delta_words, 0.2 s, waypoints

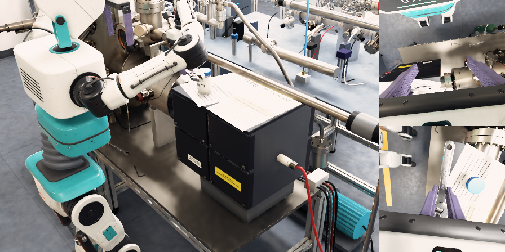R -49 709 1506, -1 100 0, 78 1 63, 23. L -287 581 1548, 0 100 0, -62 0 78, 128. Camera 1338, -3 54 84, 100 5 0

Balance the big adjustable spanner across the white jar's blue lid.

R right 17 up 4 away 27 tipaway 0 close 23 L right 0 tipaway 0
